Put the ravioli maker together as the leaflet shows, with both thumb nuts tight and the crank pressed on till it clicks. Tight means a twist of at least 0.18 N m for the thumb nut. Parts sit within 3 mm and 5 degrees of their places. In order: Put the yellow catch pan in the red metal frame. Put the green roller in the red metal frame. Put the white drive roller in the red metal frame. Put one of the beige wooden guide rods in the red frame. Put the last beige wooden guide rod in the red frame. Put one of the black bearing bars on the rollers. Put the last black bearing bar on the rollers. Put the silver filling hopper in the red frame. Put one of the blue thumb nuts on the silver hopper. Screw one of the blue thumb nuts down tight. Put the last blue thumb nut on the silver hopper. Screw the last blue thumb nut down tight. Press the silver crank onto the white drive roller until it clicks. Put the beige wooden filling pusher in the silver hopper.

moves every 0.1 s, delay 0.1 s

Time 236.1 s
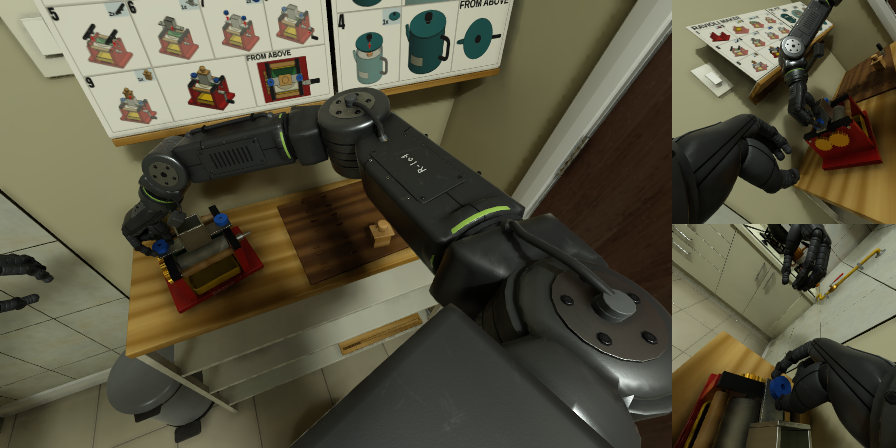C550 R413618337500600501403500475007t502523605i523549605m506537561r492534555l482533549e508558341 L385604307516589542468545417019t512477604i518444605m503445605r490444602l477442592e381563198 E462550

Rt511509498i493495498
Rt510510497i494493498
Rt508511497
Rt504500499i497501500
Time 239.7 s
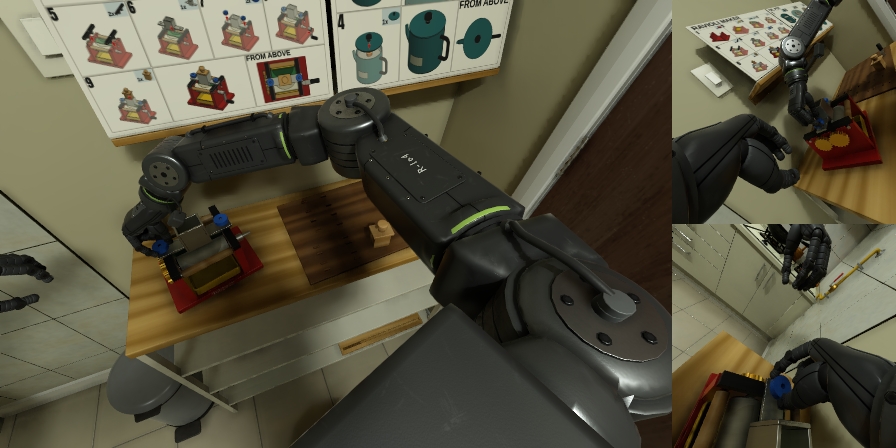C550 R413618337500600501403500475005t500525605i525548605m506537561r492534555l482533549e508558341 L385604307516589542468545417019t512477604i518444605m503445605r490444602l477442592e381563198 E462550

Rt510507498i495495497
Rt511508498i494495498
Rt511508498i493495498
Rt511509497i494494497
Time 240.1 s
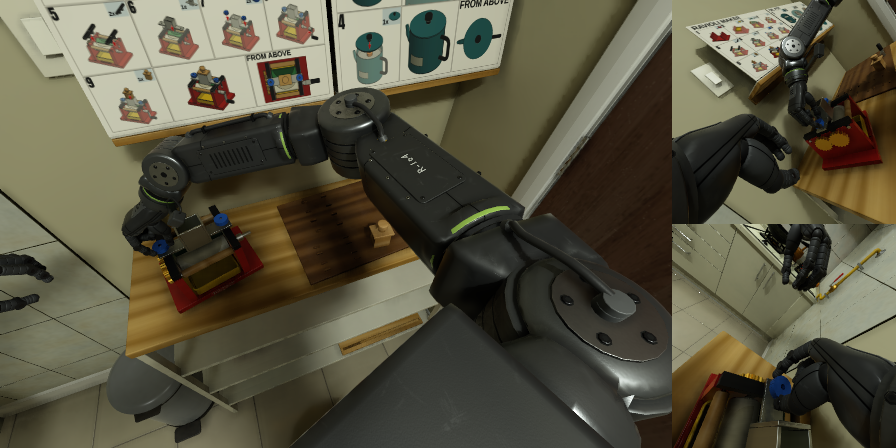C550 R413618337500600501403500475009t505522605i521552605m506537561r492534555l482533549e508558341 L385604307516589542468545417019t512477604i518444605m503445605r490444602l477442592e381563198 E462550

Rt510510497i495492497
Rt508511497i497491497
Rt504500500i497501500
Rt502497500i498504500
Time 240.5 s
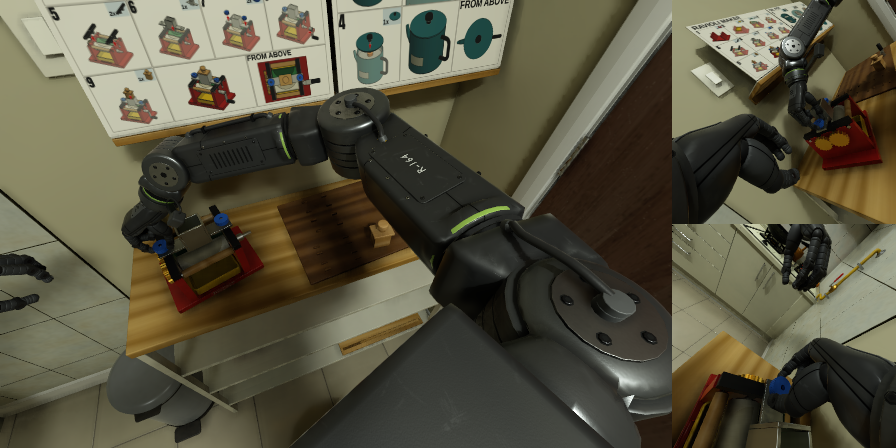C550 R413618337500600501403500475012t513521605i514555605m506537561r492534555l482533549e508558341 L385604307516589543468545417019t512477604i518444605m503445605r490444602l477442592e381563198 E462550

Rt501495500i498505500
Rt497496500i501504500
Rt491499500i508501500
Rt486504500i514496500
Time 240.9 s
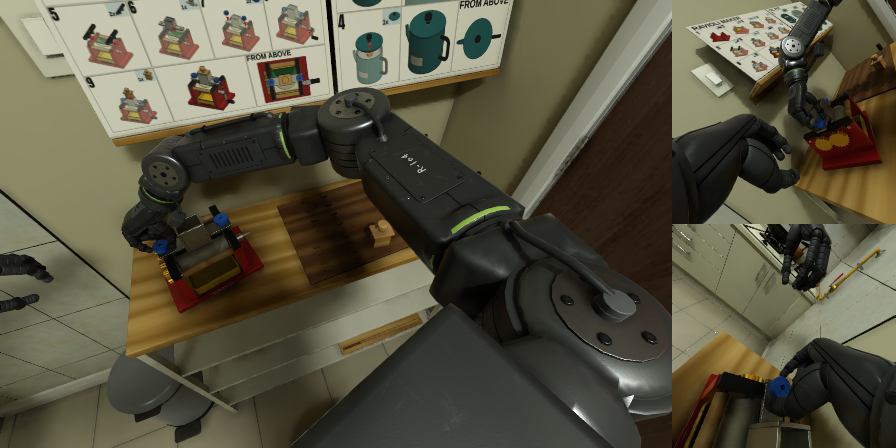C550 R413618337500600501403500475019t512517605i513560606m506537561r492534555l482533549e508558341 L385604307516589543468546417019t512477604i518444605m503445605r490444602l477442592e381563198 E462550

Rt485507500i514493500
Rt492508500i508492500
Rt500510499i500491499
Rt507511499i494489498
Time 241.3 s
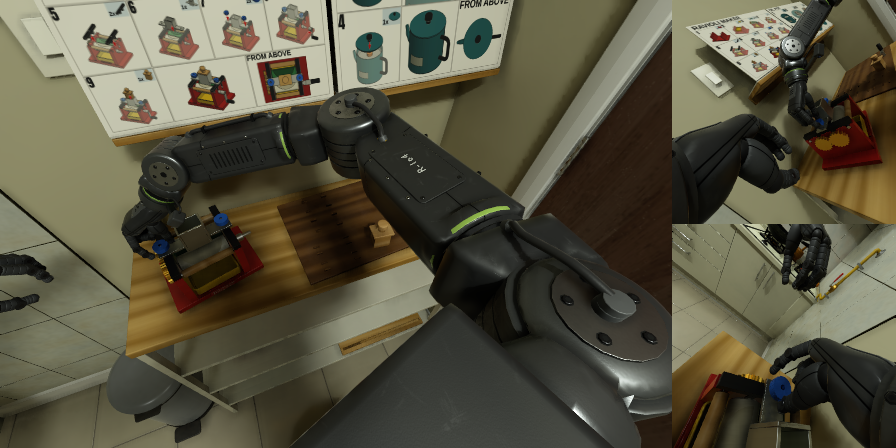C550 R413618337500600501403500475008t497524605i528551606m506537561r492534555l482533549e508558341 L385604307516589543468545417019t512477604i518444605m503445605r490444602l477442592e381563198 E462550

Rt509512499i494490497
Rt510508500i496494498
Ri496495498
Rt510507499i495496498
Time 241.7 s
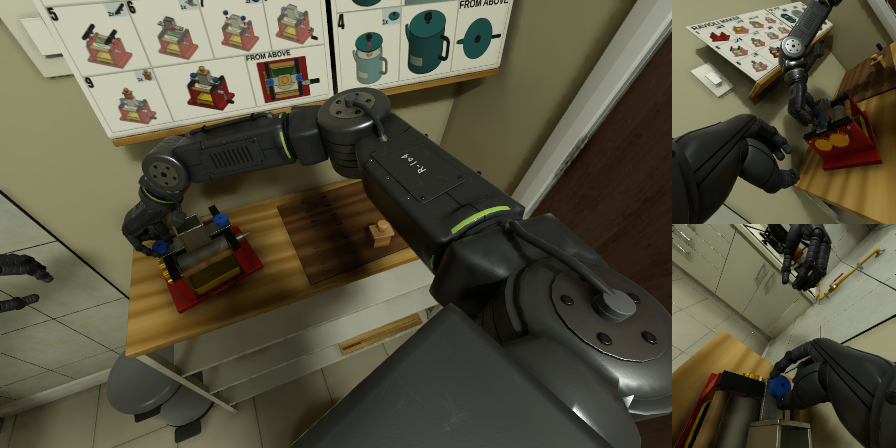C550 R413618337500600501403500475005t500525605i525548605m506537561r492534555l482533549e508558341 L385604307516589542468545417019t512477604i518444605m503445605r490444602l477442592e381563198 E462550

Rt511507498i494496497
Rt511508497i493495497
Rt512509497i494494497
Ri495493498
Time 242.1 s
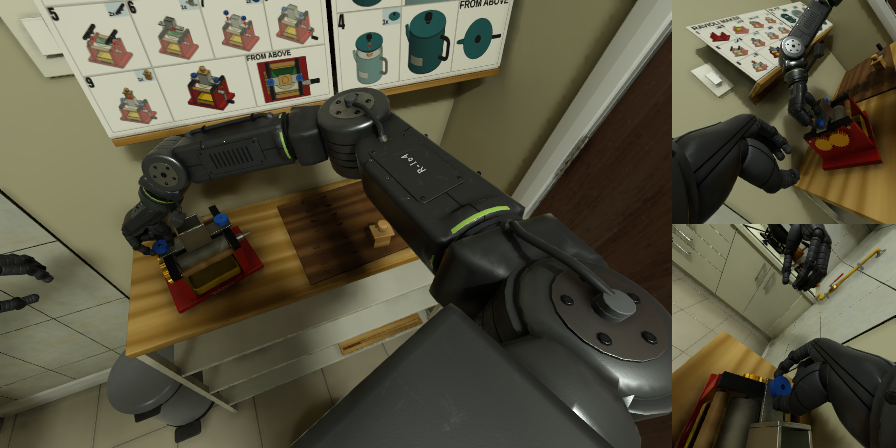C550 R413618337500600501403500475011t507521605i518553605m506537561r492534555l482533549e508558341 L385604307516589543468545417019t512477604i518444605m503445605r490444602l477442592e381563198 E462550

Rt509511497i496492498
hold
Rt502498500i498503500
Rt500495500i499505500
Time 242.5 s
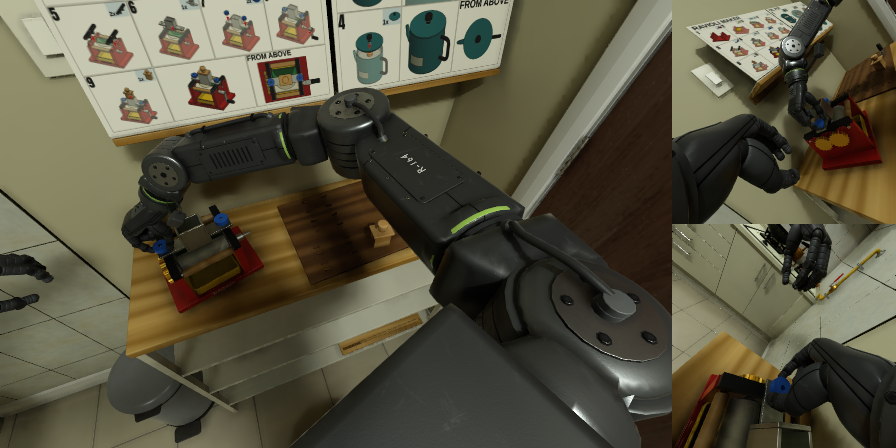C550 R413618337500600501403500475012t515522604i513555606m506537561r492534555l482533549e508558341 L385604307516589543468546417019t512477604i518444605m503445605r490444602l477442592e381563198 E462550

Rt499495500
Rt493497500i505503500
Rt487501500i512498500
Rt484506500i515494500
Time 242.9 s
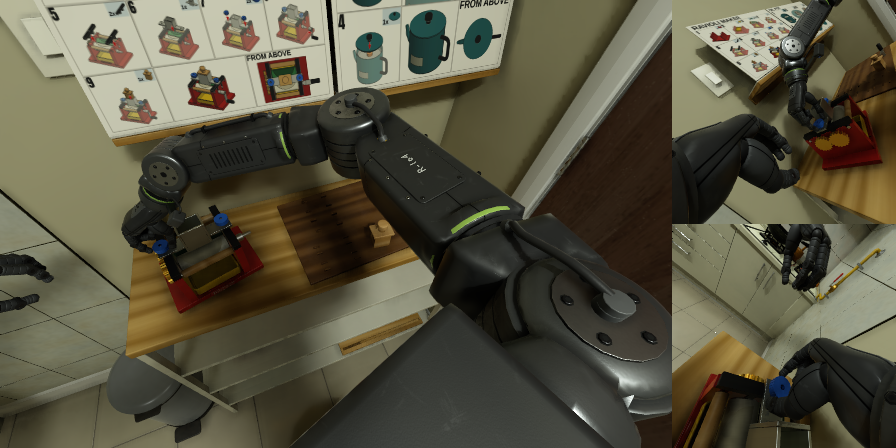C550 R413618337500600501403500475019t511517605i515560606m506537561r492534555l482533549e508558341 L385604307516589543468545417019t512477604i518444605m503445605r490444602l477442592e381563198 E462550

Rt489508500i511492500
Rt497509500i503492499
Rt505510499i496490498
Rt508512499i493489497
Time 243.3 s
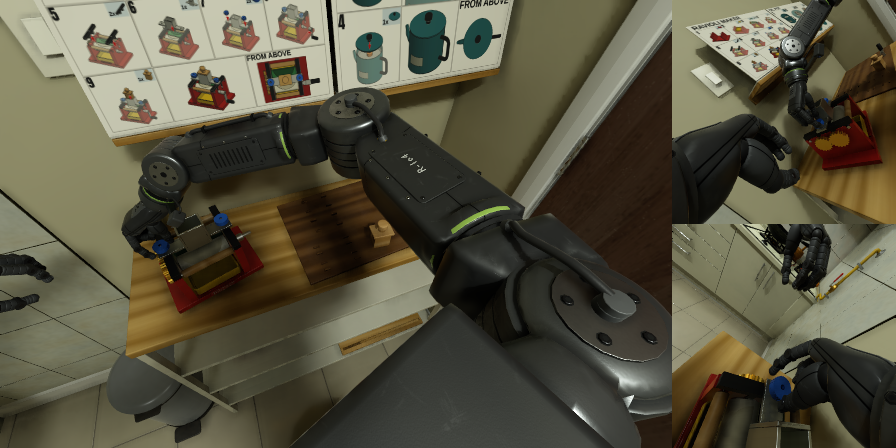C550 R413618337500600501403500475007t498524605i527551606m506537561r492534555l482533549e508557341 L385604307516589543468545417019t512477604i518444605m503445605r490444602l477442592e381563198 E462550

R501500499t510508499i495493498
hold
Rt510507499i495495498
Rt510508498i494495497
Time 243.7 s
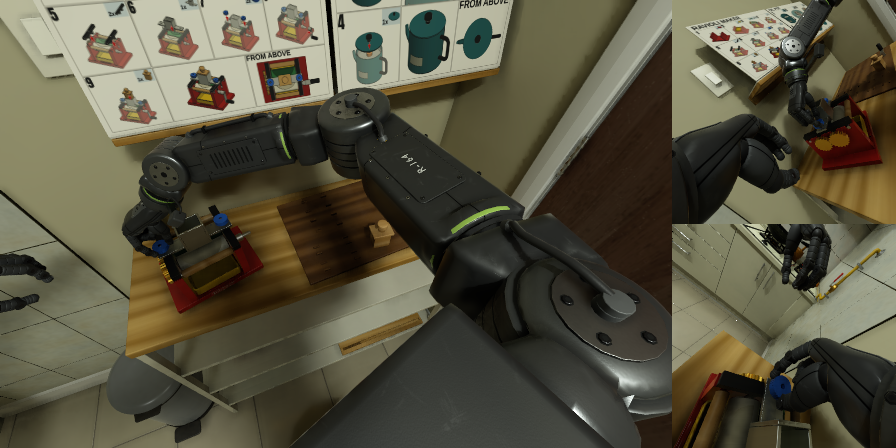C550 R413618337500600501403500475006t501524605i524548605m506537561r492534555l482533549e508558341 L385604307516589543468545417019t512477604i518444605m503445605r490444602l477442592e381563198 E462550

Rt511508498i494495497
Rt511509497i494494497
Rt510510497i494493497
Rt509511497
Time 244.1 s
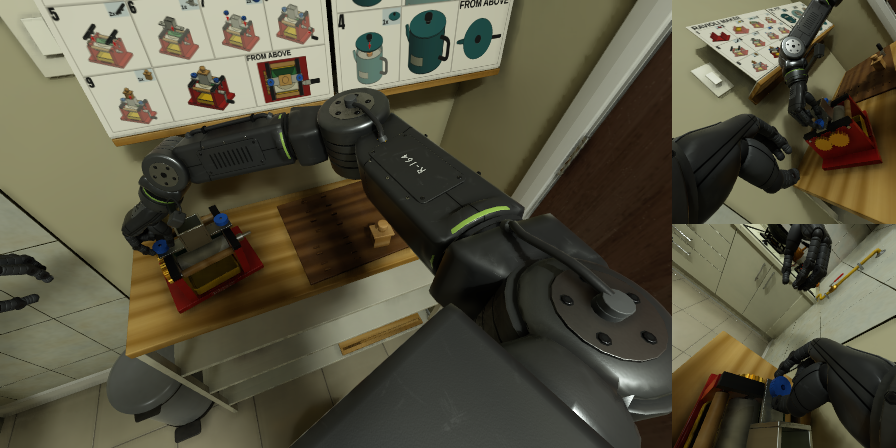C550 R413618337500600501403500475011t509521604i517554605m506537561r492534555l482533549e508558341 L385604307516589543468545417019t512477604i518444605m503445605r490444602l477442592e381563198 E462550

Rt508511497
Rt503499500i497502500
Rt502496500i498505500
Rt501495500i498505500
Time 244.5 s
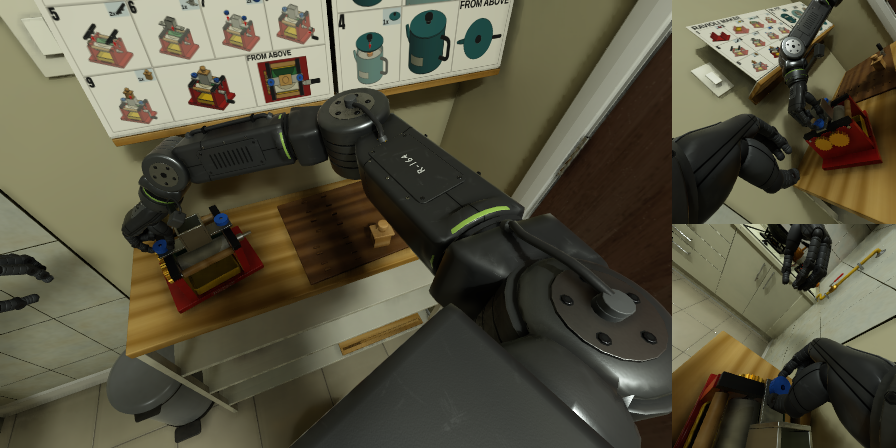C550 R413618337500600501403500475015t514520604i512557605m506537561r492534555l482533549e508558341 L385604307516589543468546417019t512477604i518444605m503445605r490444602l477442592e381563198 E462550

Rt497497500i503503500
Rt489500500i509500500
Rt484505500i514495500
Rt486507500i513493500
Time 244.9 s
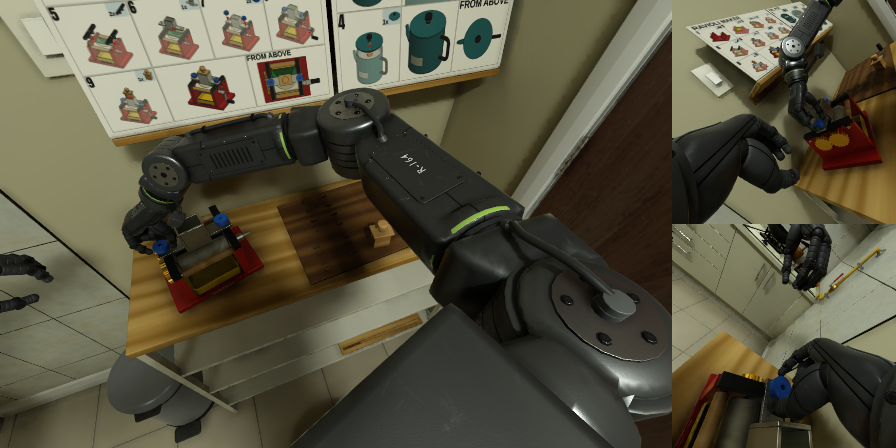C550 R413618337500600501403500475017t504518605i521558606m506537561r492534555l482533549e508558341 L385604307516589543468545417019t512477604i518444605m503445605r490444602l477442592e381563198 E462550

Rt494508500i507492500
Rt502510500i499491499
Rt508511499i494489498
Rt510509500i494492498
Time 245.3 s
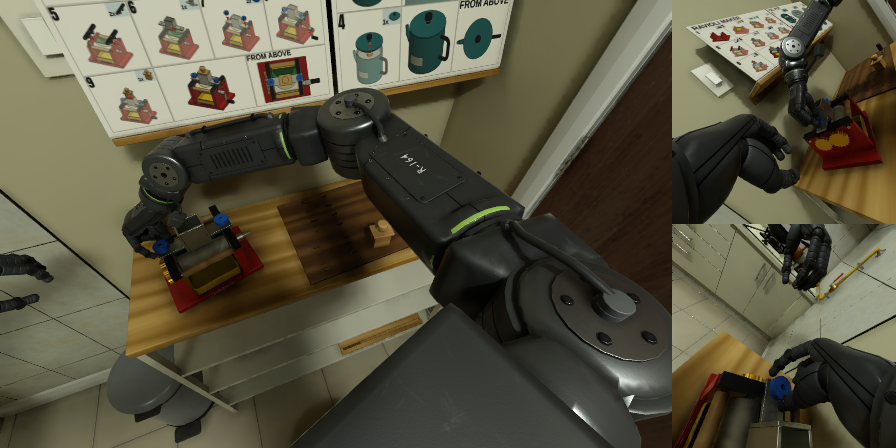C550 R413618337500600501403500475006t498525605i526549605m506537561r492534555l482533549e508558341 L385604307516589543468545417019t512477604i518444605m503445605r490444602l477442592e381563198 E462550

hold
Rt509507499i495495498
Rt510507498
Rt511508498i494496497
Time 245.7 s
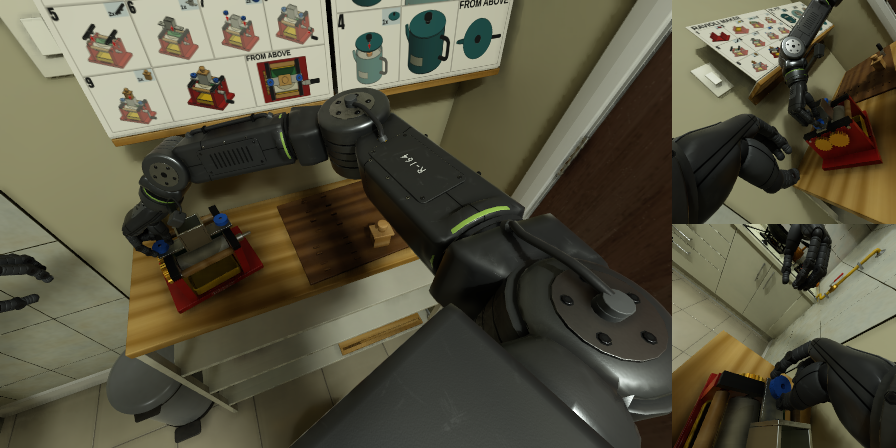C550 R413618337500600501403500475006t501524605i523549605m506537561r492534555l482533549e508558341 L385604307516589543468545417019t512477604i518444605m503445605r490444602l477442592e381563198 E462550

Rt511509497i494495497
Rt511509497i493494497
Rt510510497
Rt509511497
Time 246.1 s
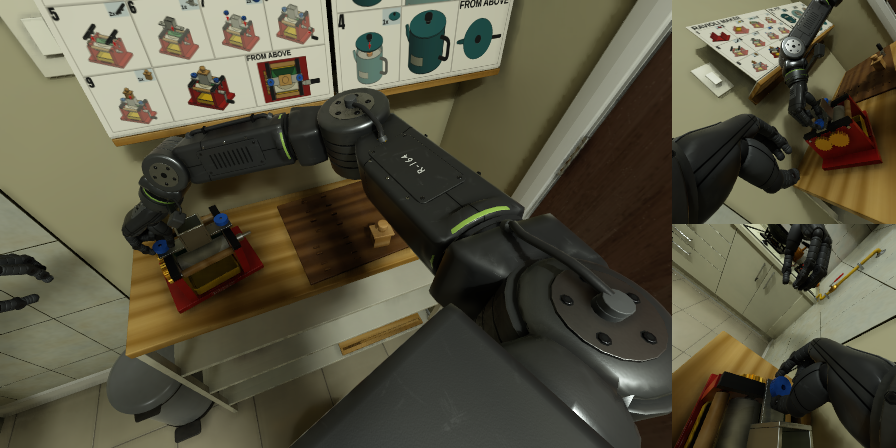C550 R413618337500600501403500475012t509521605i516554605m506537561r492534555l482533549e508558341 L385604307516589543468546417019t512477604i518444605m503445605r490444602l477442592e381563198 E462550

Rt504500500i497502500
Rt502498500i498504500
Rt501495500i498506500
Rt498496500i500504500
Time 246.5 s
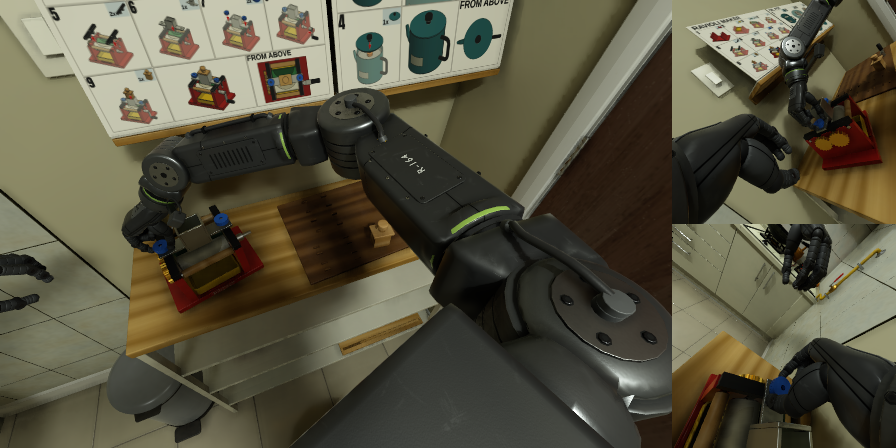C550 R413618337500600501403500475015t514520605i513557605m506537561r492534555l482533549e508558341 L385604307516589543468545417019t512477604i518444605m503445605r490444602l477442592e381563198 E462550

Rt492498500i506501500
Rt486503500i513497500
Rt485507500i515493500
Rt490508500i509493500
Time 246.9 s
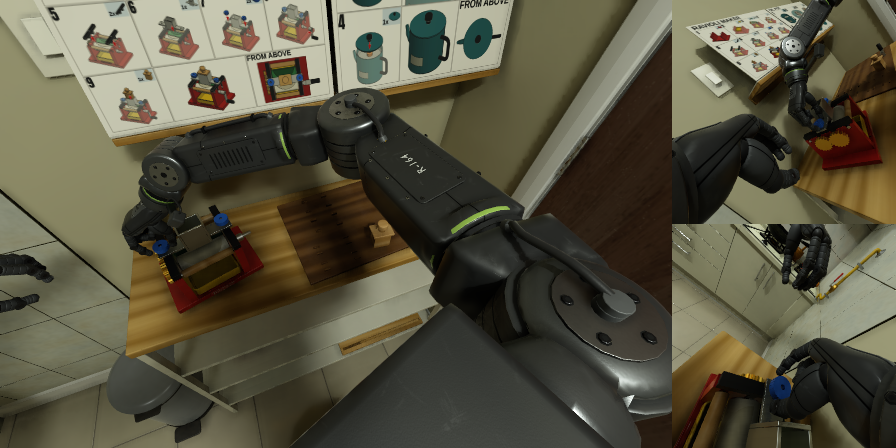C550 R413618337500600501403500475015t501519605i524557606m506537561r492534555l482533549e508558341 L385604307516589543468546417019t512477604i518444605m503445605r490444602l477442592e381563198 E462550

Rt498509499i501491499
Rt506511499i495490498
Rt509512499i494489497
Rt510508500i496494498
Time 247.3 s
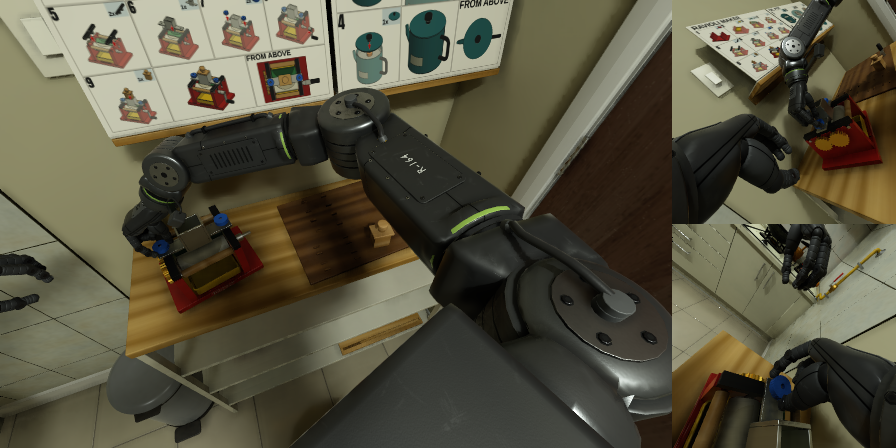C550 R413618337500600501403500475005t498526604i525548605m506537561r492534555l482533549e508558341 L385604307516589542468545417019t512477604i518444605m503445605r490444602l477442592e381563198 E462550

Ri496494498
Rt511507499i495495498
Rt511507498i494495497
Rt512508498i493495498
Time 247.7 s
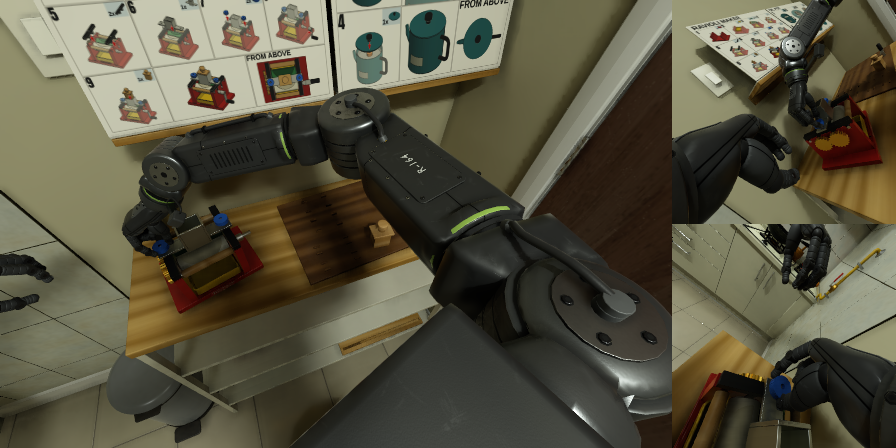C550 R413618337500600501403500475007t501524605i523550605m506537561r492534555l482533549e508558341 L385604307516589543468545417019t512477604i518444605m503445605r490444602l477442592e381563198 E462550

Rt512509497i493494497
Rt511510497i494493497
Rt510511497
Rt508511497
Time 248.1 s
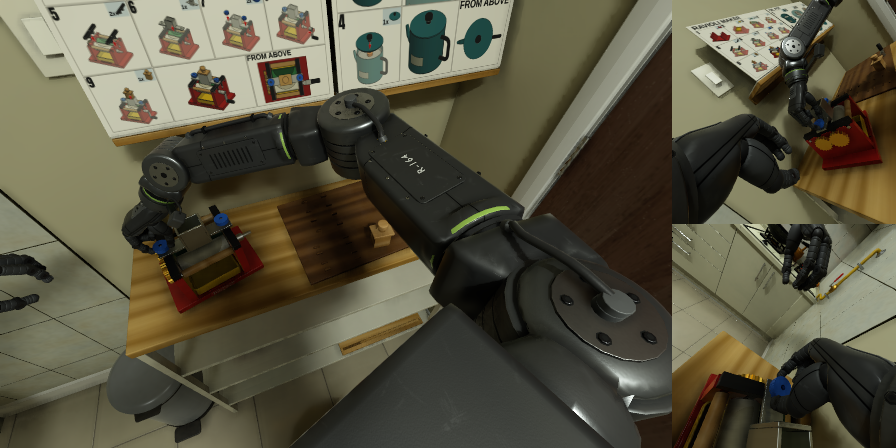C550 R413618337500600501403500475012t509521604i514555605m506537561r492534555l482533549e508558341 L385604307516589543468546417019t512477604i518444605m503445605r490444602l477442592e381563198 E462550

Rt504499500i498501500
Rt503496500i499504500
Rt501496500i499504500
Rt496497500i504503500
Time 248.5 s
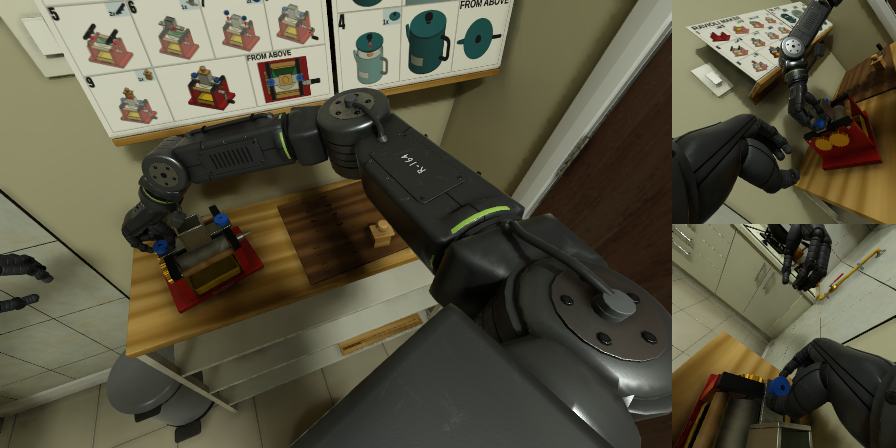C550 R413618337500600501403500475016t514519604i512558605m506537561r492534555l482533549e508558341 L385604307516589543468546417019t512477604i518444605m503445605r490444602l477442592e381563198 E462550

Rt488501500i510499500
Rt484505500i514495500
Rt486507500i512493500
Rt495509500i505492500
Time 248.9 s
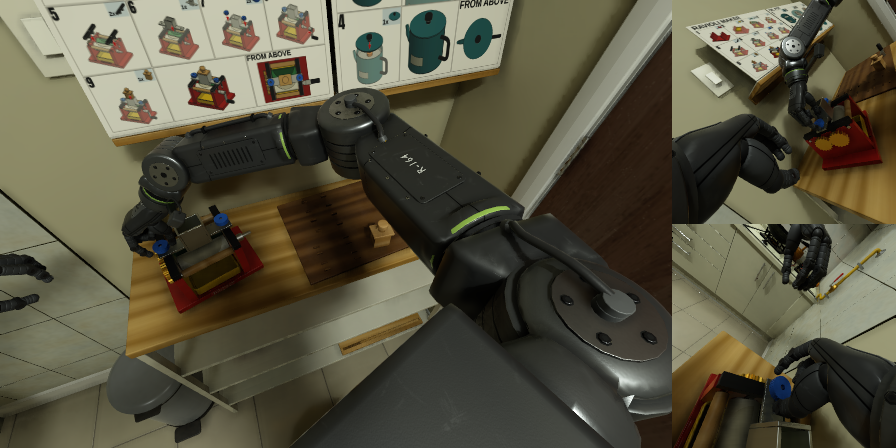C550 R413618337500600501403500475015t500520605i524557606m506537561r492534555l482533549e508558341 L385604307516589543468545417019t512477604i518444605m503445605r490444602l477442592e381563198 E462550

Rt504511499i498490498
Rt509512499i494489497
Rt510508500
Rt510507500i496495499
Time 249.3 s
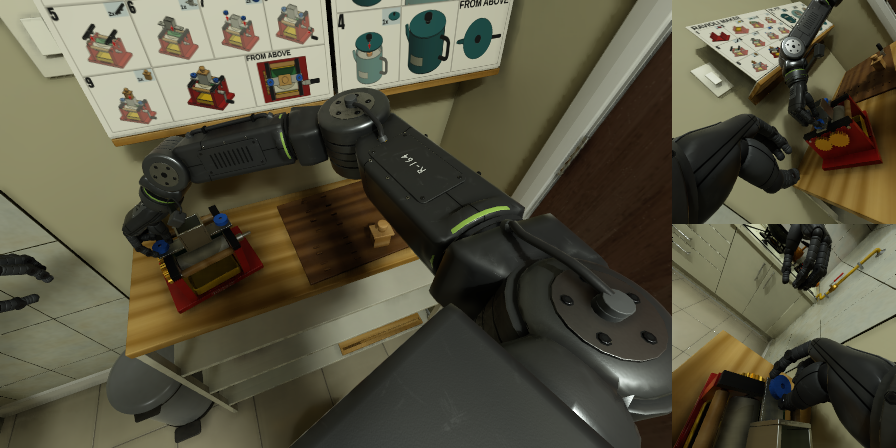C550 R413618337500600501403500475004t499526605i525548605m506537561r492534555l482533549e508558340 L385604307516589542468545417019t512477604i518444605m503445605r490444602l477442592e381563197 E462550

Rt510506499i495495498
Rt510507499i494495498
Rt511507498i494495498
Rt511509497i494495497
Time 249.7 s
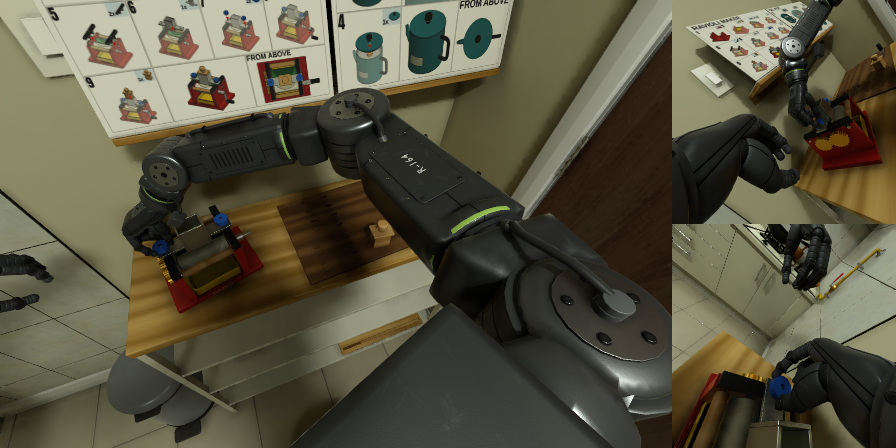C550 R413618337500600501403500475008t502523605i522550605m506537561r492534555l482533549e508558341 L385604307516589543468545417019t512477604i518444605m503445605r490444602l477442592e381563198 E462550

Rt511510497i494494497
Rt511511497i495493497
hold
Rt504500499i498501500
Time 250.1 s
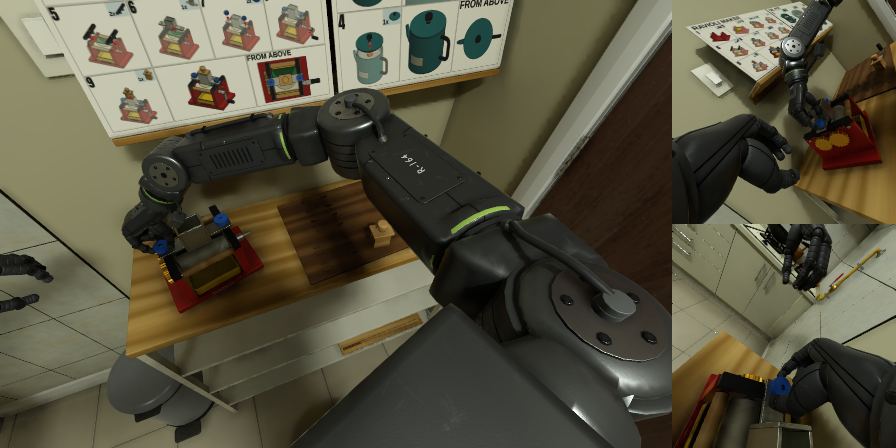C550 R413618337500600501403500475012t513521605i514555605m506537561r492534555l482533549e508558341 L385604307516589543468546417019t512477604i518444605m503445605r490444602l477442592e381563198 E462550

Rt502497499i498504500
Rt501495500i499505500
Rt497496500i501504500
Rt491499500i508501500
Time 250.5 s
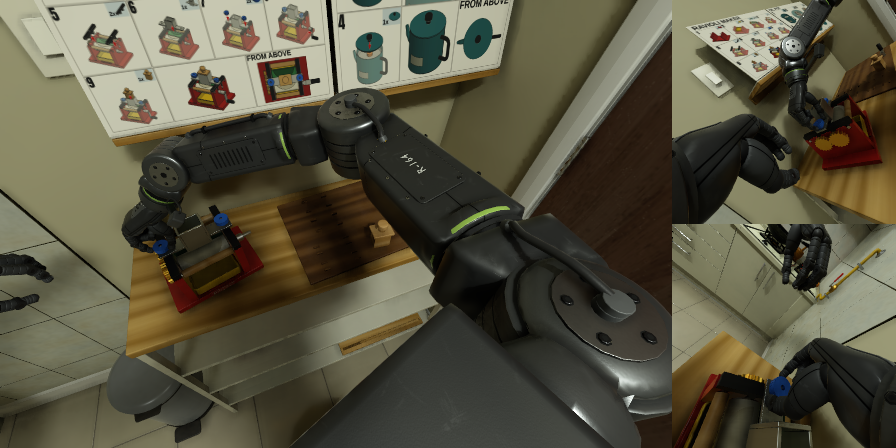C550 R413618337500600501403500475017t514518604i512559605m506537561r492534555l482533549e508558341 L385604307516589543468546417019t512477604i518444605m503445605r490444602l477442592e381563198 E462550

Rt485504500i513496500
Rt485507500i514493500
Rt492508500i508492500
Rt500509500i500491499
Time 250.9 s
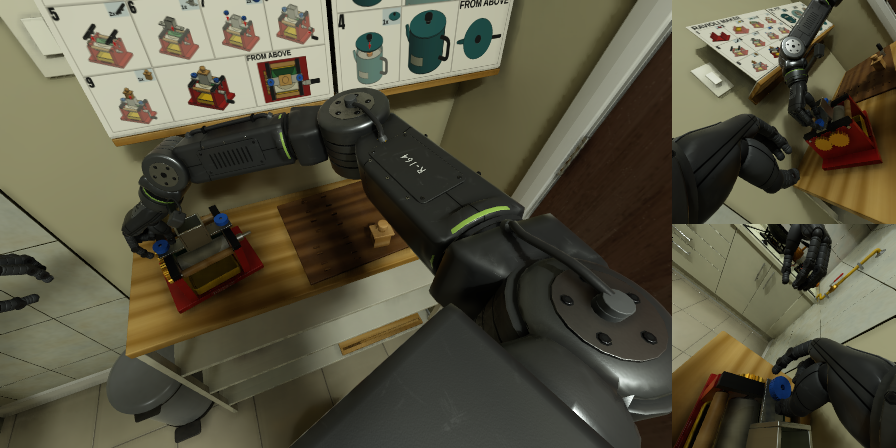C550 R413618337500600501403500475012t498521604i527555606m506537561r492534555l482533549e508558341 L385604307516589543468545417019t512477604i518444605m503445605r490444602l477442592e381563198 E462550

Rt507511500i494489498
Rt509512499i494490497
Rt510508499i496494498
Ri496495498
